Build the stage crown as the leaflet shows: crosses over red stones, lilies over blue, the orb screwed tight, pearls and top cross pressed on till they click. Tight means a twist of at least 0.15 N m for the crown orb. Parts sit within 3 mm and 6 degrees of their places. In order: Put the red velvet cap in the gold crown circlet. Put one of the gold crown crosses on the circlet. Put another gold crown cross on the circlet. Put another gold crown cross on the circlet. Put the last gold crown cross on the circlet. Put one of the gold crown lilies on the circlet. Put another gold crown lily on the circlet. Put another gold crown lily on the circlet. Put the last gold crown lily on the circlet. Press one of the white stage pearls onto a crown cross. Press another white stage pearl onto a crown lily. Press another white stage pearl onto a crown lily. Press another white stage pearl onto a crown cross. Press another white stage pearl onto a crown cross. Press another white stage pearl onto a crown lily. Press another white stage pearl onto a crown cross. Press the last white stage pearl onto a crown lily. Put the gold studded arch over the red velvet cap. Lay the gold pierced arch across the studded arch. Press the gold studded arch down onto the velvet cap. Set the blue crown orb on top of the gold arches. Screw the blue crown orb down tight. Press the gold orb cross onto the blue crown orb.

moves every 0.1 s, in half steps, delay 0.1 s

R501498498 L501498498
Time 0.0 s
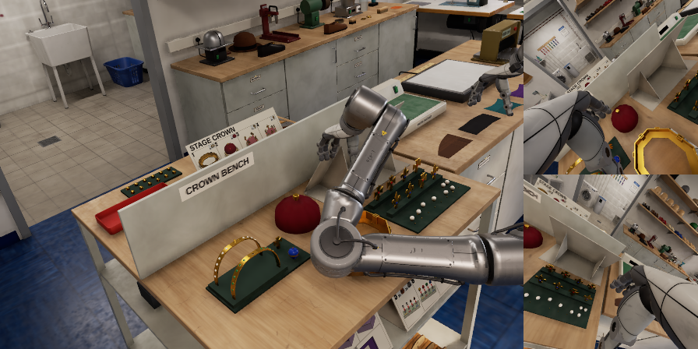C530 R657645567500600500452500588103t509490633i525612635m507613635r489613631e745633560 L538653517500600500548500412104t509510633i525388635m507387635r489387631e521650425

R501494498 L501494498
R502482497e499484502 L502480497e499484504
R502464497e499468502 L502464497e500466503
R502450497e497458500 L502450497e501456506
R502450497e494460501 L502450497e501460508
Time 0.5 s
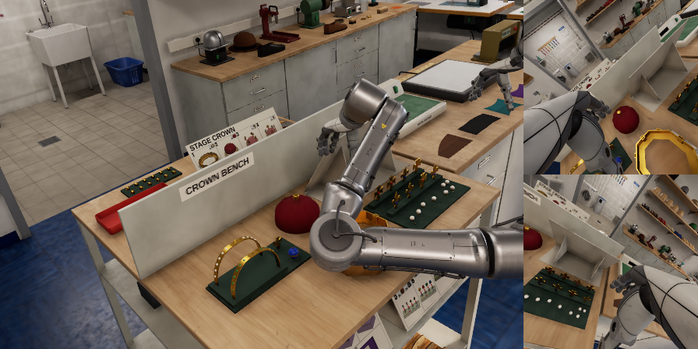C530 R657639567500600500452500588103t509490633i525612635m507613635r489613631e745629560 L538647517500600500548500412104t509510633i525388635m507387635r489387631e521646424

R503454500e496462502 L501454498e501462508
R503458500e499460502 L503458500e501462506
R501456498e499458502 L503456500e501458506
R502456497e497458500 L502454497e500458503
R502462497e499464502 L502462497e500464503
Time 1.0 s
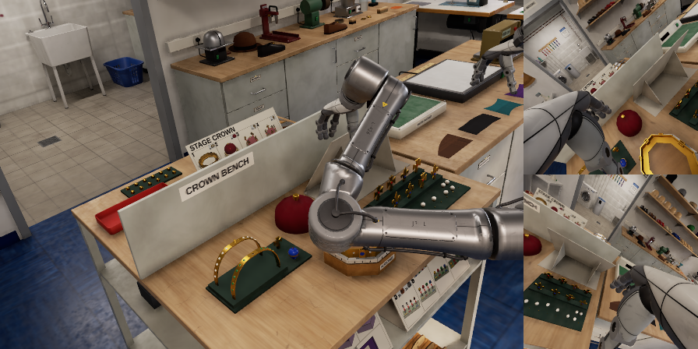C530 R657627567500600500452500588103t509490633i525612635m507613635r489613631e744617560 L538635517500600500548500412104t509510633i525388635m507387635r489387631e521634425

R502478497e502476501 L501478498e500476500
hold
hold
hold
hold
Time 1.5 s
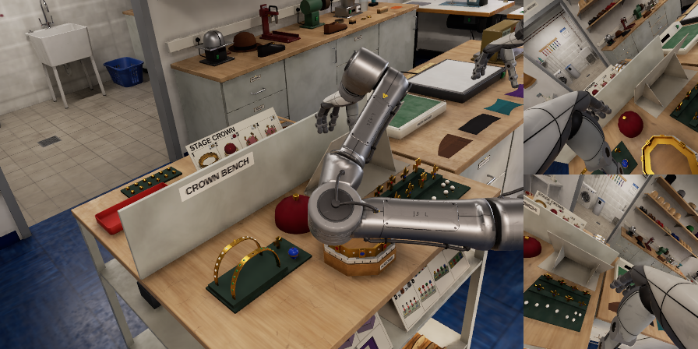C530 R657623567500600500452500588103t509490633i525612635m507613635r489613631e745611560 L538631517500600500548500412104t509510633i525388635m507387635r489387631e521628424

hold
B503503503
B510511512
B519522524
B528531534
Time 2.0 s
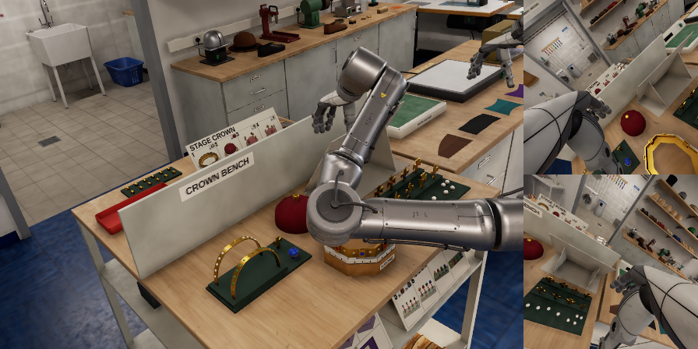C530 R651623567499600500450500587103t509490633i525612635m507613635r489613631e740611562 L534630514499600500550500413104t509510633i525388635m507387635r489387631e518628423

B534538541
B537542545
B536542544
B531536539
B524528531
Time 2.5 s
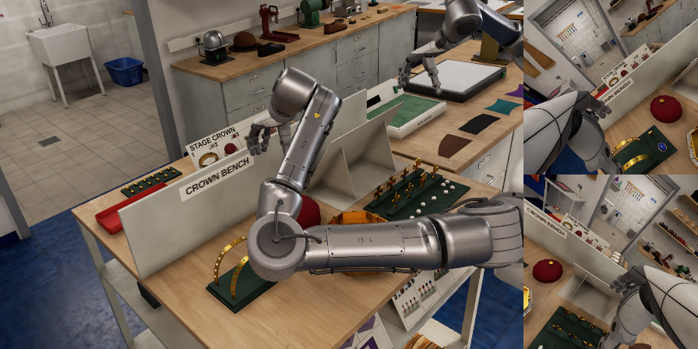C530 R598624566501600500437501578103t509490633i525612635m507613635r489613631e692611574 L490632496501600500563499422104t509510633i525388635m507387635r489387631e494628403

B516517520
hold
hold
hold
hold
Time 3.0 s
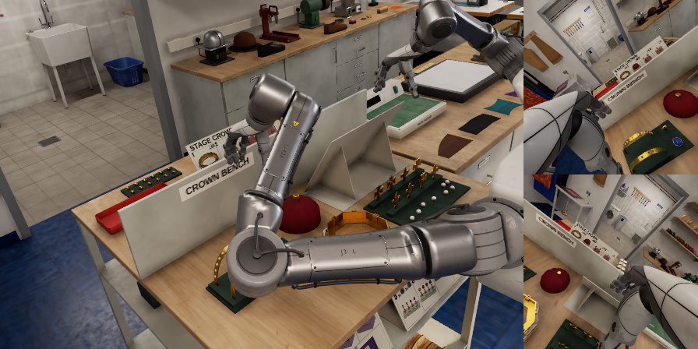C530 R585623564500600500433500575103t509490633i525612635m507613635r489613631e673611577 L481631488500600500566500425104t509510633i525388635m507387635r489387631e485628394

hold
hold
hold
hold
hold
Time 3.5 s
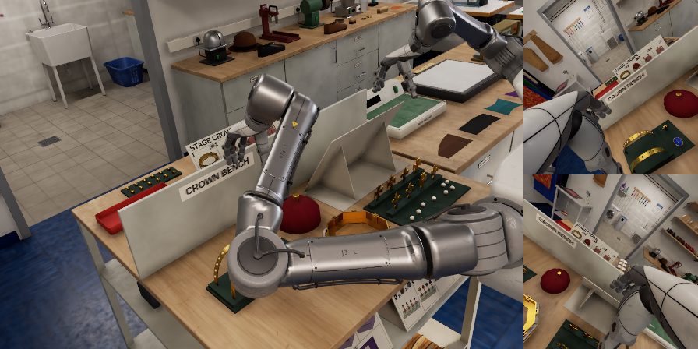C530 R584623563500600500433500575103t509490633i525612635m507613635r489613631e672611577 L480631488500600500567500425104t509510633i525388635m507387635r489387631e485628394

hold
L491502521503496497500t500498501i500502501m500502500r500502500
L480504544507490496500t501494501i500506501m500506500r500506500
L471506567509486495500t501491500i500509500m500509500r500509500
L466506580510482494500t502491500i500507499m500510500r500510500
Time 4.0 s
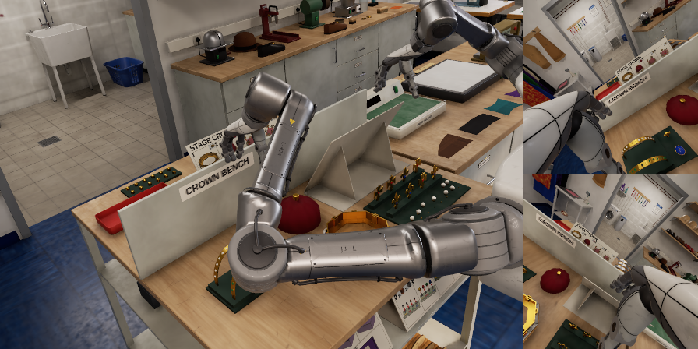C530 R584623563500600500433500575103t509490633i525612635m507613635r489613631e672611577 L477632495502600503570501429096t509505634i525394637m506392635r489391631e484629399

L464506587513480494500t502491500i500505498m500510500r500510500
L462508591516480494500t502490500i500505499m500510500r500510500
L460508592516480494500t502490500i500507500m500511500r500510500
L460508592516478494500t502489500i500509500m500511500r500511500
L460508592516478494500t502490500i500510500m500511500r500511500
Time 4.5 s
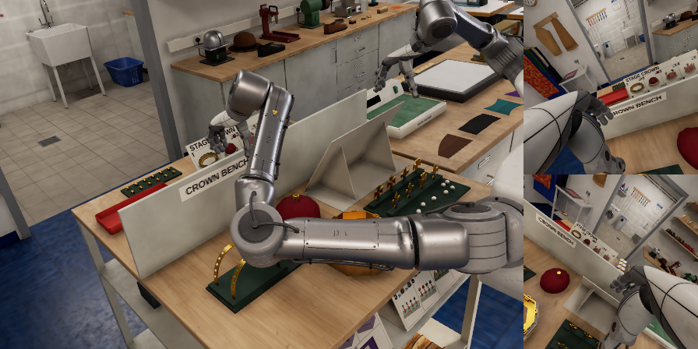C530 R585623564500600500433500575103t509490633i525612635m507613635r489613631e672611577 L466634520509598516582502443066t512489634i525405635m506409635r489408631e485633419

L460508592516478494500t502490500i500511500m500510500r500511500
L462508591515478495500t501492500i500511500m500505500r500505500
L462508591515480495500t500498500i500505500m500504500r500504500
L460508592516478494500t500498500i500505500e536490585
L461508589517478496500t500497500i500502500e542486585
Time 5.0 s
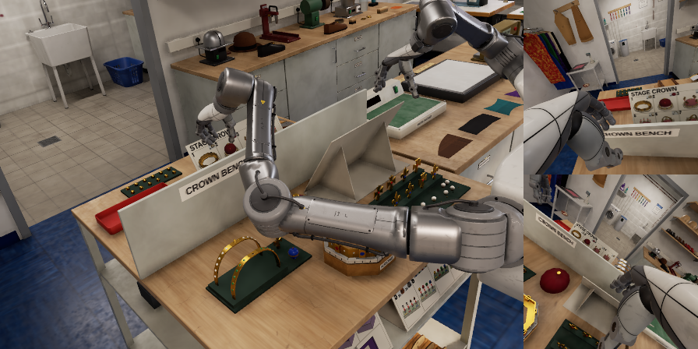C530 R585623564500600500433500575103t509490633i525612635m507613635r489613631e672611577 L454637546512595529592501460042t514478634i525420635m506421635r489420631e491633442

L464506581516480497500t501484497i500509499m500505499e549484587
L469506571513482497500t500499500i500501500m500501500e554480585
L476504552511486498500e547478570
L485500534508490501500
L493498514m500499500
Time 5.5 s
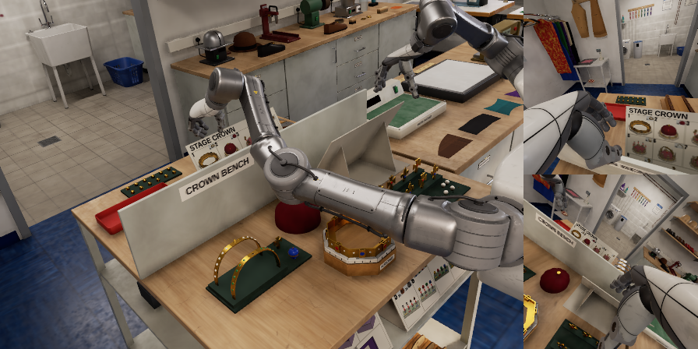C530 R585623564500600500433500575103t509490633i525612635m507613635r489613631e672611577 L445639566512591541597499474035t515474634i525423635m506423635r489421631e503627463

hold
L500498494t500501500
hold
B499500500
B490499500
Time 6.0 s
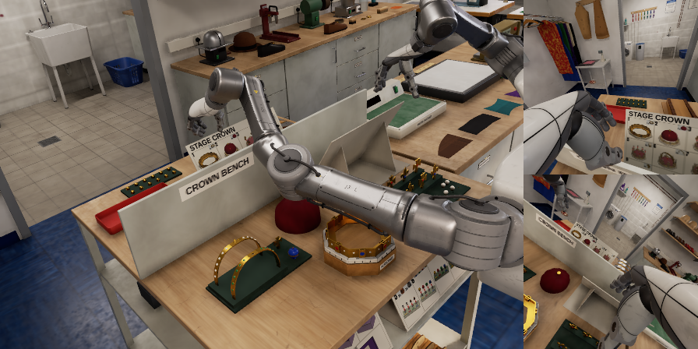C530 R585623564500600500433500575103t509490633i525612635m507613635r489613631e672611577 L445639567510590542597500476038t514476634i525423635m506422635r489421631e505626466

B476498501
B463497501
B458496500
B462497500
B475498500
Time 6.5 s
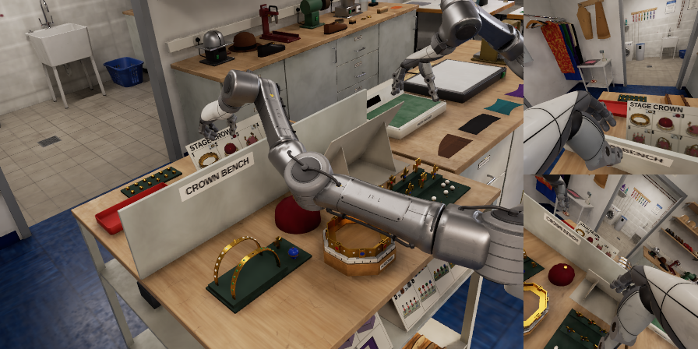C530 R598622551500600500433500574103t509490633i525612635m507613635r489613631e683611568 L457637555509590542597501476038t514476634i525423635m506422635r489421631e514627455

hold
hold
hold
hold
hold
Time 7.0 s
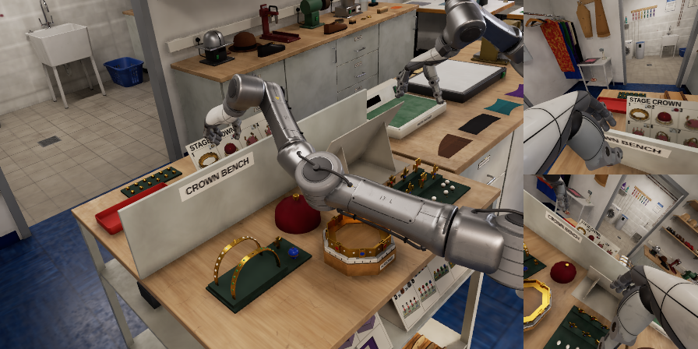C530 R598624552501600499433501575103t509490633i525612635m507613635r489613631e686612564 L458641555510590541597500476038t514476634i525423635m506422635r489421631e520626452

hold
hold
hold
hold
hold
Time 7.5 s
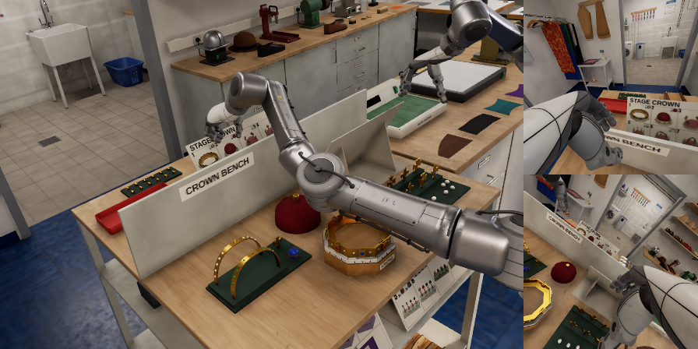C530 R599623550500600500433500574103t509490633i525612635m507613635r489613631e687611563 L459639553510590542597500476038t514476634i525423635m506422635r489421631e520626451

hold
R504496489498500501500
R500502484492502507500
R496506480485504510500e507510502
R495508473479506513500e514508501
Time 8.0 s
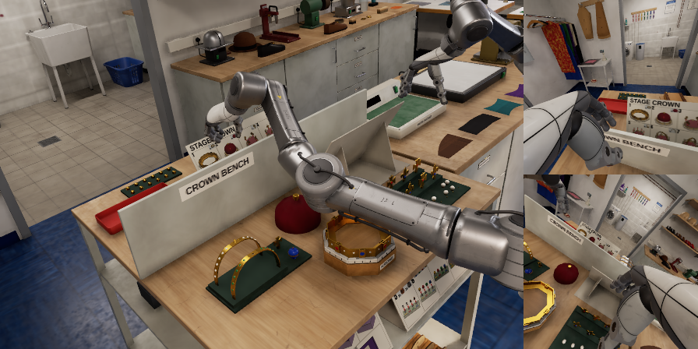C530 R599624548497600496434501575103t509490633i525612635m507613635r489613631e687612564 L459639553510590542597501476038t514476634i525423635m506422635r489421631e519627451

R497508460470508515500e517512501
R500506450462510520500e524516500
R500502442453514522500e530520501
R501498433443518523500e531522500
R501490428433522520500e536520499
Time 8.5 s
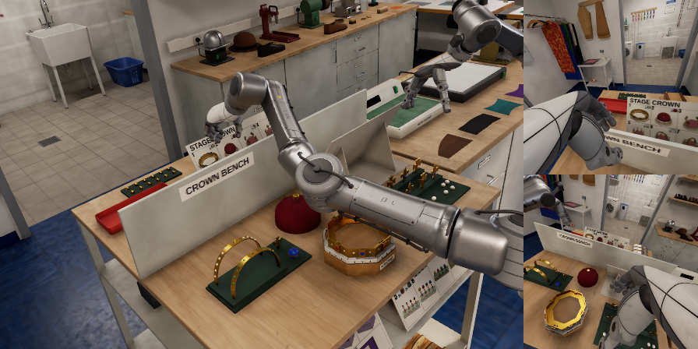C530 R598625534479591463441518578103t509490633i525612635m506613635r489613631e693614564 L459639553510590542597501476038t514476634i525423635m506422635r489421631e519626451

R506480424423526518500e541520496
R509468424414530516500e544522494
R511454427403536509500e544524494
R514442436395540503500e548522491
R514434449385542495500e551522488
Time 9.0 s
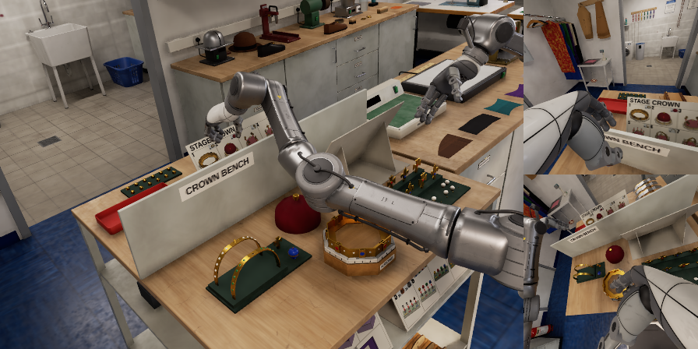C530 R599615513452538421457569559103t509490633i525612635m506613635r489613631e705619562 L459639553510590542597500476038t514476634i525423635m506422635r489421631e519626451

R511428467379544488500e549520487
R508424488372546480500e551512483
R508428509366546473500
R505436530358546466500
R497444555351546464500
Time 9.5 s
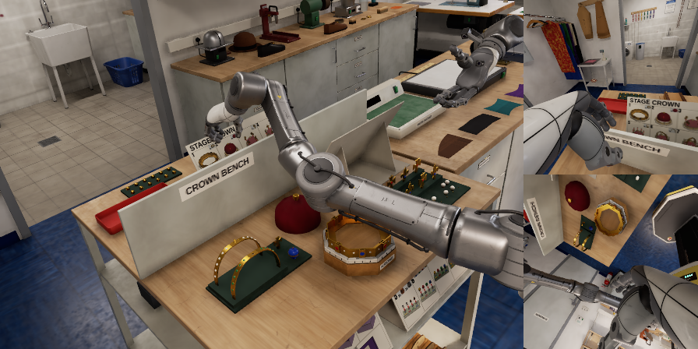C530 R600593511418468453483592466103t509490633i525612635m506613635r489613631e720621557 L459639553510590542597500476038t514476634i525423635m506422635r489421631e519626451

R488458581344548465500
R479476605346550471500e530502482
R476500623359552476500
R480528633370554480500
R490558633379558482500
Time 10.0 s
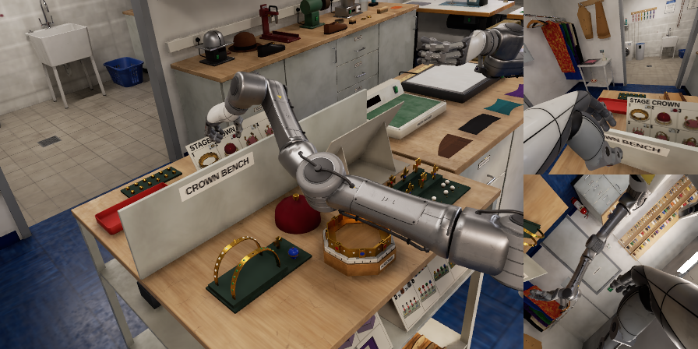C530 R594588542408491537464493407103t509490633i525612635m506613635r489613631e731620552 L459639553510590542597501476038t514476634i525423635m506422635r489421631e519626452

R502584622385560480500e506506498
R517606609392560479500e503504497
R530624590401560477500e504506499
R543630571408560476500e504504499
R554632551417558474500e502502499
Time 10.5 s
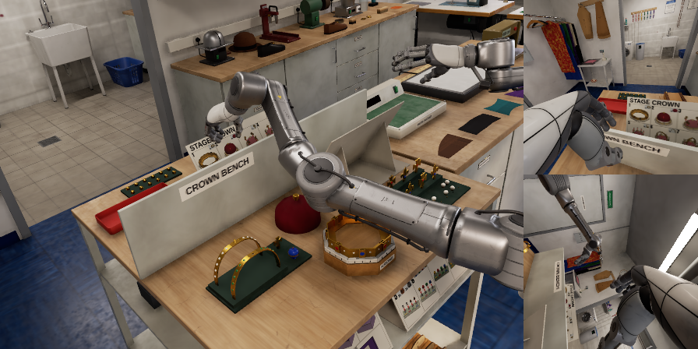C530 R599618573441561553421441482103t509490633i525612635m506613635r489613631e734621550 L460639553510590542597501476038t514476634i525423635m506422635r489421631e519626451

R561628532427556473500
R566618515437554472500
R565606502445550473500
R563590494454544474500
R559576489461538476500
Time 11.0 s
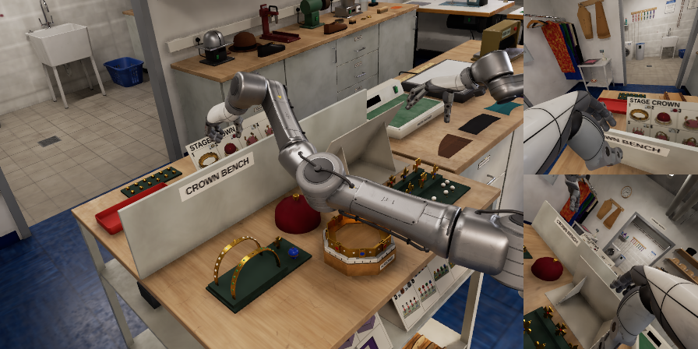C530 R617652579480596522420472552103t509490633i525612635m506613635r489613631e736620548 L460639553510590542597501476038t514476634i525423635m506422635r489421631e519626451

R551560486469532479500
R542544485477524483500
R532530488485518486500
R521516490491510489500
R509506492495504494500
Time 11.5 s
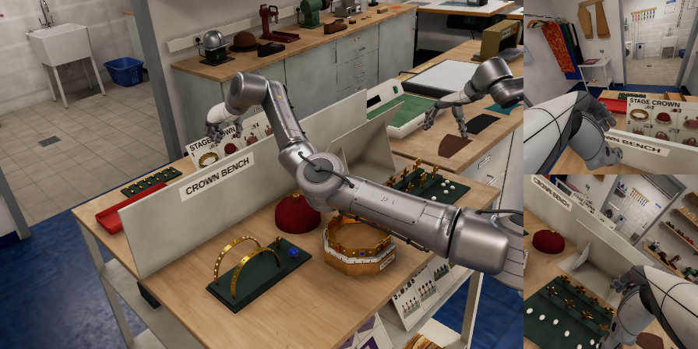C530 R629666575498600501433498574103t509490633i525612635m506613635r489613631e737619547 L460639553510590542597501476038t514476634i525423635m506422635r489421631e519626451

hold
R500498497
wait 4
R500496494
hold
R500496494
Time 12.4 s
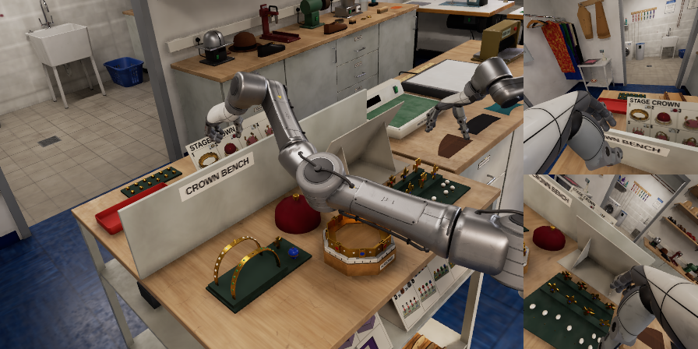C530 R630667575500600500433500574103t509490633i525612635m506613635r489613631e737619547 L459639553510590542597501476038t514476634i525423635m506422635r489421631e519626451

hold
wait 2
Ri499500500m500493500r500498500
Ri496500500m499472494r499479500
Ri493500500m499447474r499445485
Ri493500500m500447452r500439458
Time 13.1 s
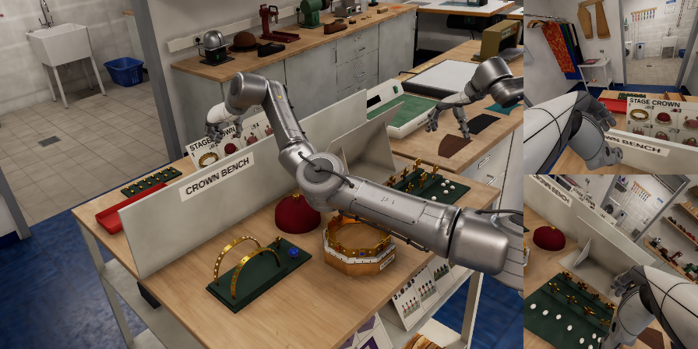C530 R630667574500600500433500574095t509490633i522612635m506590631r488597632e737619547 L459639553510590542597501476038t514476634i525423635m506422635r489421631e519626451

Rm501469459r501460444
Rr502487460
Rm501498492
Rm500499494r501500495
Rm500500496r500500498
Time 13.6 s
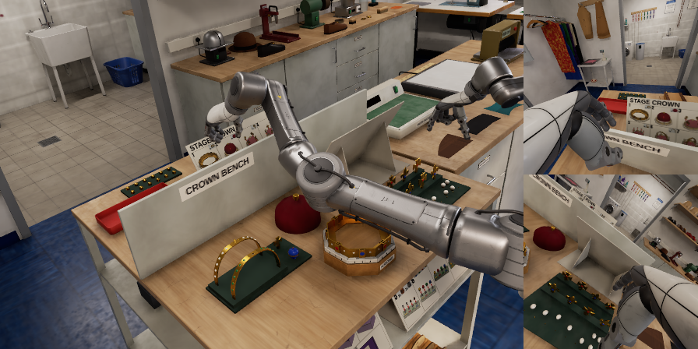C530 R630667574500600500433500574073t509490633i516612634m507547583r489543573e737619547 L459639553510590542597501476038t514476634i525423635m506422635r489421631e519626451

Rt501505501i500492502 L503494495500502500500
Rt501508501i500489502 L509482498497506503500
Rt502510501i500488501 L520486502494514505500
Rt502510500i500489500 L539522506491522508500
Rt502509500i500491500 L550562510489526509500
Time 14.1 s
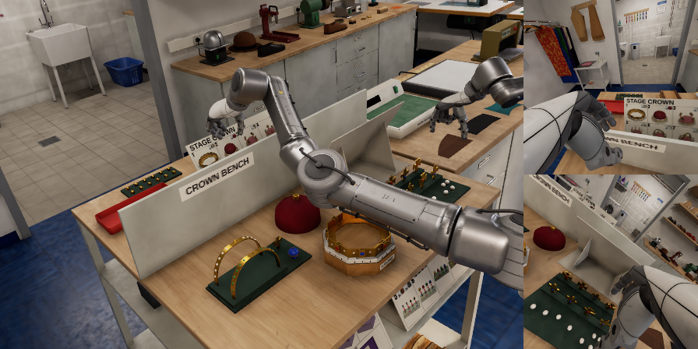C530 R630667574500600500433500574057t510500634i516599636m507547580r489543571e737619547 L463637554510592538595502469038t514476634i525423635m506422635r489421631e520625452

Rt502509500i500491500 L554580514488528508500
Rt502509500i500490500 L557584514488530508500
Rt502509500i500490500 L560582515487530509500
Rt502509500i500490500 L561582513488530510500
Rt502509500i500490500 L561582513489530509500e505540506
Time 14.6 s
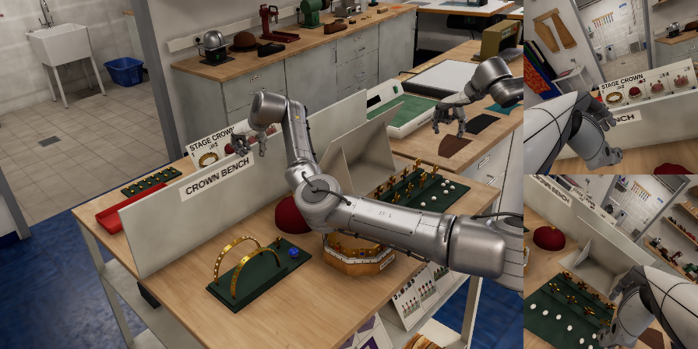C530 R630667574500600500433500574034t513515634i516583636m507547580r489543571e737619547 L478660559510597524583505444038t514476634i525423635m506422635r489421631e518639450

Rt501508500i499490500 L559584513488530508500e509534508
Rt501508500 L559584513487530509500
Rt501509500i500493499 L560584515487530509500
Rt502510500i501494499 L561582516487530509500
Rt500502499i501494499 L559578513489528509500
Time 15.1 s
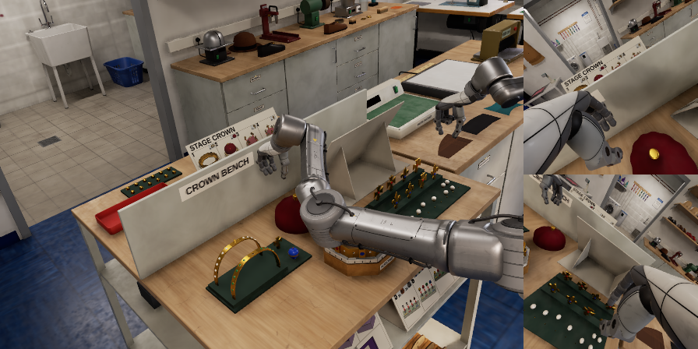C530 R630667574500600500433500574014t515528634i516570636m507547580r489543571e737619547 L494683563506599509563503422038t514476634i525423635m506422635r489421631e520650451

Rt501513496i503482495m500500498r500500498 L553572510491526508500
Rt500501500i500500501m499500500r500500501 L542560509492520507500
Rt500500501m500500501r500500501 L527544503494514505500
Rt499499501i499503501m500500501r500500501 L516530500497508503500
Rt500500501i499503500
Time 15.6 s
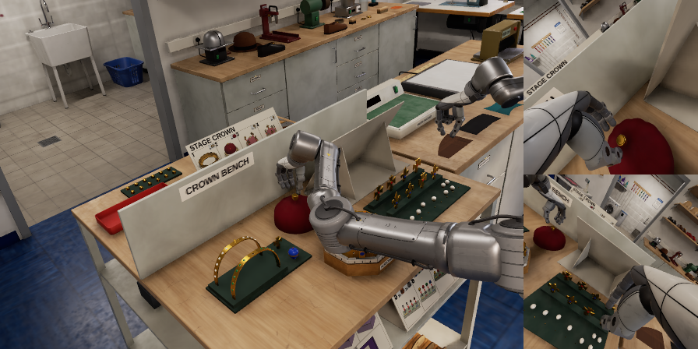C530 R630667574500600500433500574006t516534634i517565636m507547581r489543572e737619547 L505700566500600500547500412038t514476634i525423635m506422635r489421631e525657454

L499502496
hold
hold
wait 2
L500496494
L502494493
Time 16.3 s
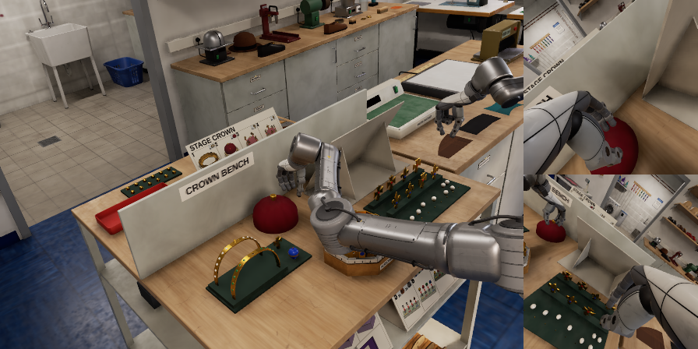C530 R630667574500600500433500574006t516534635i517566635m507547581r489543572e737619547 L505701566500600500546500411038t514476634i525423635m506422635r489421631e526658455

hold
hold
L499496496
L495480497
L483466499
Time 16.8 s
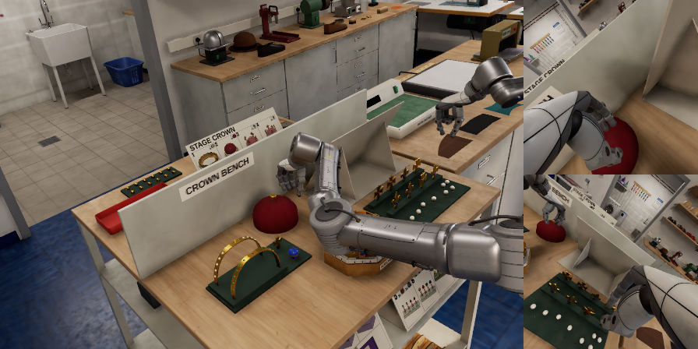C530 R630667574500600500433500574006t516534635i517566635m507547581r489543572e737619547 L505701566500600500547500411038t514476634i525423635m506422635r489421631e526658454

L459476504
L433496508
L428506509
L436512508
L456516504
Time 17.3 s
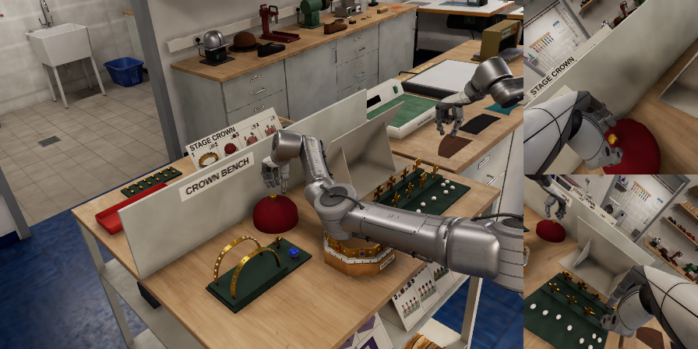C530 R630667574500600500433500574006t516534635i517566635m507547581r489543572e737619547 L491698568501600500546499411038t514476634i525423635m506422635r489421631e529652460

L476514500
L492508497
hold
hold
hold
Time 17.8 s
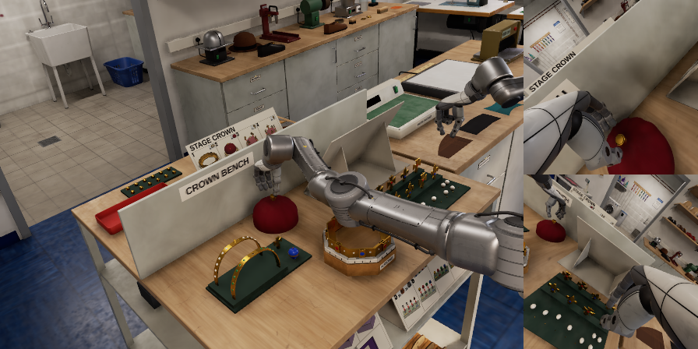C530 R630667574500600500433500574006t516534635i517566635m507547581r489543572e737619547 L486701569500600500546500411038t514476634i525423635m506422635r489421631e536649466

hold
L505514493t500499500i500501500m500501500r500502500
L507528496t501496500i500504500m500504500r500505500
L507532496i500502500m500501500e541494533
Re495512504 L506522495t500500501m500501500r500501500e540488531
L503508492t500499500i500501500m500502500r500501500e523494520
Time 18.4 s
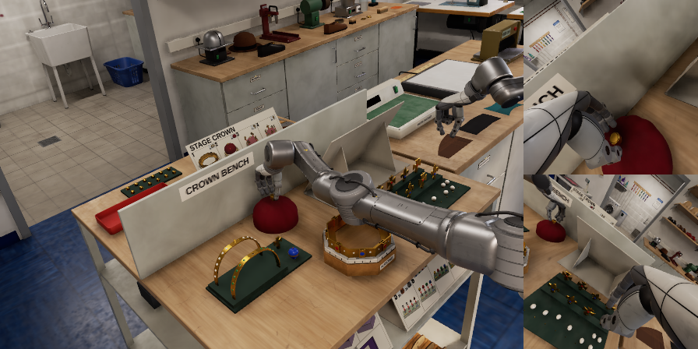C530 R630667574500600500433500574006t516534635i517566635m507547581r489543572e737619547 L486707570500600500546500411032t515473634i525425635m506425635r489426631e540649470

Lt500496499i500503500e507500508
Lt500498500i500501500m500501500
Lt500497500i500501500r500502500
Lt500493498i500503499m500502499r500505500
Lt500499500i500503500m500503500r500503500
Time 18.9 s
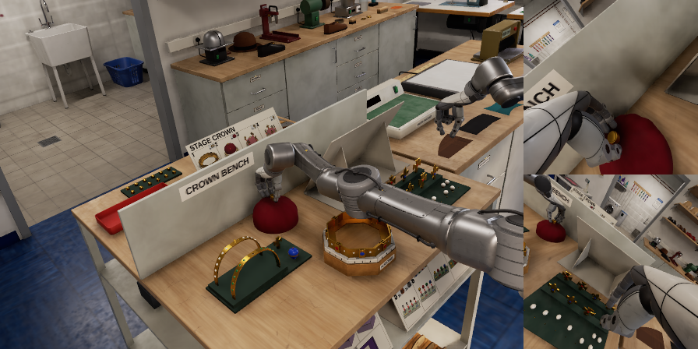C530 R630667574500600500433500574006t516534635i517566635m507547581r489543572e737620548 L486708570500600500547500411028t515471634i525427635m506426635r489427631e543648472

Lt500498500i500504500m500504500r500504500
Lt500499501m500504500r500504500
Li500504500m500504500
Lt500497500i500504500m500504500
Lt500498499i500500499m500499500r500502500
